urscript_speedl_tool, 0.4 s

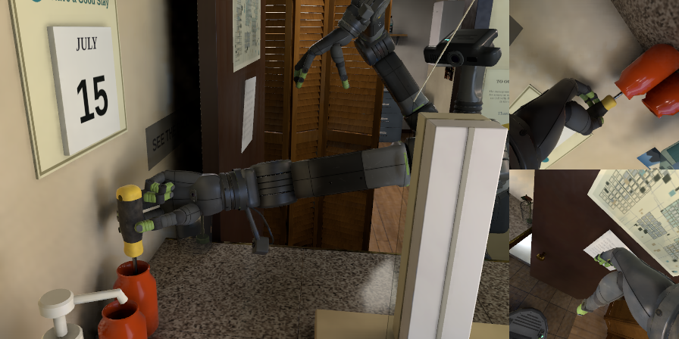R 171 134 1120, 0 100 0, -99 0 14, 96, tips 15 -12 123, 21 106 124, 4 106 125, -13 107 122, -28 104 102. L -171 267 572, -64 1 -77, 76 -13 -64, 25, tips 15 -25 124, 24 -64 126, 6 -64 125, -10 -43 56, -22 -42 51. Camera 1522, 0 31 95, 100 0 0

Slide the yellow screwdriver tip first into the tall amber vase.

speedl(in_tool([-0.001, 0.001, 0.000, 0.00, 0.00, 0.00]), a=5) # right
rq_move(0) # right
set_thumb([0.000, 0.000, 0.000]) # right
set_index([0.000, 0.000, 0.000]) # right
set_middle([0.000, 0.000, 0.000]) # right
set_ring([0.000, 0.000, 0.000]) # right
set_little([0.000, 0.000, 0.000]) # right
speedl(in_tool([0.022, -0.002, 0.001, 0.00, 0.00, 0.00]), a=5) # left
rq_move(229) # left
set_thumb([-0.002, 0.010, 0.006]) # left
set_index([0.001, -0.007, 0.003]) # left
set_middle([0.001, -0.005, 0.004]) # left
set_ring([0.000, 0.000, 0.000]) # left
set_little([0.000, 0.000, 0.000]) # left
